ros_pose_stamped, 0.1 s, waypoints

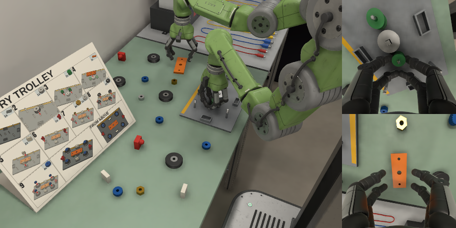R 586 -248 52, 0 0 -100, 96 28 0, 55, tips 18 -36 147, 18 36 146, -18 36 146, -18 -36 146. L 378 -60 23, 0 -1 -100, -88 48 0, 21, tips 18 18 146, 18 -20 146, -18 -6 142, -18 6 142. Base. Camera 139 765 785, 31 -65 -69, -90 -44 0
right_pose: {position: {x: 0.5863, y: -0.2478, z: 0.0525}, orientation: {x: -0.600, y: -0.800, z: -0.001, w: 0.001}}
right_gripper: {position: 0.0555}
right_thumb: {thumb_x: 0.0182, thumb_y: -0.0359, thumb_z: 0.1465}
right_index: {index_x: 0.0184, index_y: 0.0356, index_z: 0.1461}
right_middle: {middle_x: -0.0184, middle_y: 0.0358, middle_z: 0.1464}
right_ring: {ring_x: -0.0184, ring_y: -0.0359, ring_z: 0.1463}
left_pose: {position: {x: 0.3778, y: -0.0596, z: 0.0225}, orientation: {x: 0.511, y: -0.859, z: 0.002, w: 0.001}}
left_gripper: {position: 0.0214}
left_thumb: {thumb_x: 0.0184, thumb_y: 0.0175, thumb_z: 0.1465}
left_index: {index_x: 0.0184, index_y: -0.0199, index_z: 0.1464}
left_middle: {middle_x: -0.0184, middle_y: -0.0059, middle_z: 0.1425}
left_ring: {ring_x: -0.0184, ring_y: 0.0060, ring_z: 0.1424}
base: {forward: 0.0000, left: 0.0000, turn_left: 0.000}

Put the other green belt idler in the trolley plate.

right_pose: {position: {x: 0.5863, y: -0.2478, z: 0.0465}, orientation: {x: -0.600, y: -0.800, z: 0.000, w: 0.001}}
right_thumb: {thumb_x: 0.0182, thumb_y: -0.0361, thumb_z: 0.1466}
right_index: {index_x: 0.0184, index_y: 0.0359, index_z: 0.1461}
right_middle: {middle_x: -0.0184, middle_y: 0.0361, middle_z: 0.1464}
right_ring: {ring_x: -0.0184, ring_y: -0.0362, ring_z: 0.1464}
left_pose: {position: {x: 0.3779, y: -0.0600, z: 0.0221}, orientation: {x: 0.511, y: -0.859, z: 0.002, w: 0.001}}
left_gripper: {position: 0.0071}
left_thumb: {thumb_x: 0.0184, thumb_y: 0.0085, thumb_z: 0.1435}
left_index: {index_x: 0.0184, index_y: -0.0069, index_z: 0.1424}
left_middle: {middle_x: -0.0184, middle_y: -0.0019, middle_z: 0.1405}
left_ring: {ring_x: -0.0184, ring_y: 0.0020, ring_z: 0.1404}
base: {forward: 0.0003, left: 0.0002, turn_left: 0.000}
